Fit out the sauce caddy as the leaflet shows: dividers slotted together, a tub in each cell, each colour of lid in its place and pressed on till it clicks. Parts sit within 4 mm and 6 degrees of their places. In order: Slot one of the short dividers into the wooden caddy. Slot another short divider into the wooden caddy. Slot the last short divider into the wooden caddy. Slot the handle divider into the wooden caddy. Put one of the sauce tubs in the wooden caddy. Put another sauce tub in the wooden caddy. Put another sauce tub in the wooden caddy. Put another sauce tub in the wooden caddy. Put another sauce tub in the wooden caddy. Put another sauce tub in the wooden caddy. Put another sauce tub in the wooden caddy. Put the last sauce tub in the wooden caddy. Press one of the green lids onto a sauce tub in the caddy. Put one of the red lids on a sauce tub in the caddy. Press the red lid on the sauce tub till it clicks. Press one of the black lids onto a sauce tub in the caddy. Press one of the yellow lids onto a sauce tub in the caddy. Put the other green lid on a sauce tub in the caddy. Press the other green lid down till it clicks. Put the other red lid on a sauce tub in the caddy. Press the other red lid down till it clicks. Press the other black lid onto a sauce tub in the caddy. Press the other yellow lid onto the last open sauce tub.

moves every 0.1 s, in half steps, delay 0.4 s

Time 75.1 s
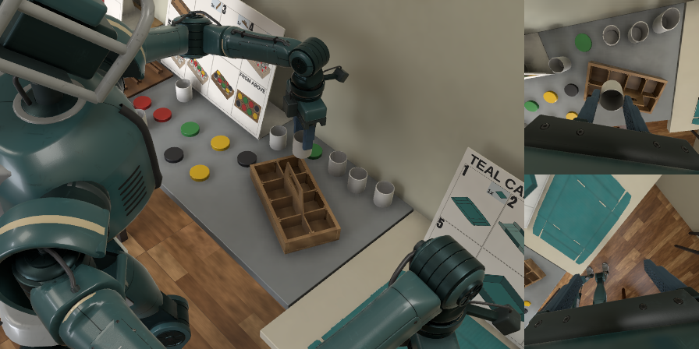C547 R543699348501600500506500400110e482669312 L519742499500600500531500405041e459705544

L519528429
L510550453
L502560475
L500556490
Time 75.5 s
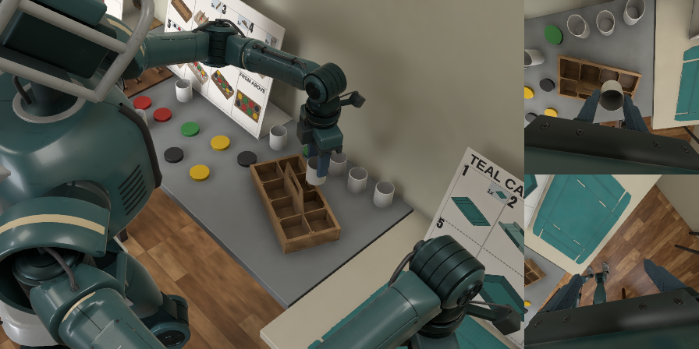C547 R543699348501600500506500400110e482668312 L526743479500600500531500405041e473703534

L499546497
L500534500
L500520500
hold
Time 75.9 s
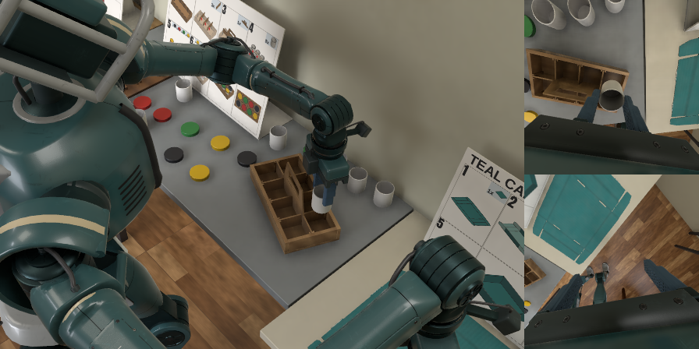C547 R543699348501600500506500400110e482668312 L528753470500600500532500405041e477708526

hold
L500500500
L500502500
L499506497
